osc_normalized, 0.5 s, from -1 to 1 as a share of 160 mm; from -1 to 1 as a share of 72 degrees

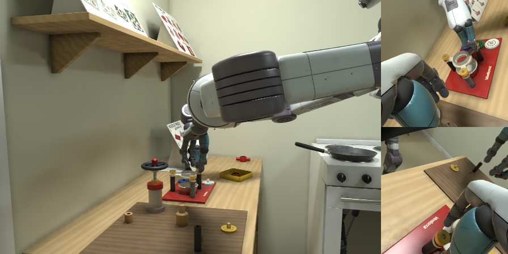R 755 -197 116, -1 -3 -100, -51 86 -2, 33, tips 21 19 153, 22 92 154, 9 54 93. L 677 48 189, 0 0 -100, -80 60 0, 49, tips 21 -23 153, 30 -93 155, 6 -93 154. Base. Camera 281 1089 457, 37 -92 -12, -93 -37 -1

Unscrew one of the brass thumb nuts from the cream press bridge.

[0.000, 0.000, 0.000, 0.000, 0.000, 0.000, 0.64, -0.001, 0.044, 0.000, 0.004, -0.041, 0.001, 0.000, 0.000, 0.000, 0.000, 0.000, 0.000, 0.000, 0.000, 0.000, 0.17, 0.000, 0.000, 0.000, 0.000, 0.000, 0.000, 0.000, 0.000, 0.000, 0.000, 0.000, 0.000]
